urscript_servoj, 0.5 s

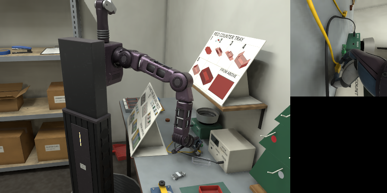R joints -10 83 -92 81 -78 -65 129, 146 -558 4, 32 -60 -73, 89 46 2, 17, tips 14 19 90, 14 61 91, 5 36 62, -9 34 54, -18 32 48. Torso joints 692. Base. Camera -879 -901 705, 78 52 -35, 56 -83 1
servoj([-0.1668, 1.4508, -1.5994, 1.4132, -1.3589, -1.1401, 2.2523])
rq_move(200)
set_thumb([0.014, 0.019, 0.090])
set_index([0.014, 0.061, 0.091])
set_middle([0.005, 0.036, 0.062])
set_ring([-0.009, 0.034, 0.054])
set_little([-0.018, 0.032, 0.048])
set_torso([0.692])
set_base([0.000, 0.000, 0.0000])

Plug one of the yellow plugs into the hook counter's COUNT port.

servoj([-0.1940, 1.5789, -1.6103, 1.5844, -1.3473, -1.1868, 2.2154])
rq_move(201)
set_thumb([0.014, 0.018, 0.090])
set_index([0.014, 0.060, 0.091])
set_ring([-0.009, 0.033, 0.056])
set_little([-0.017, 0.033, 0.050])
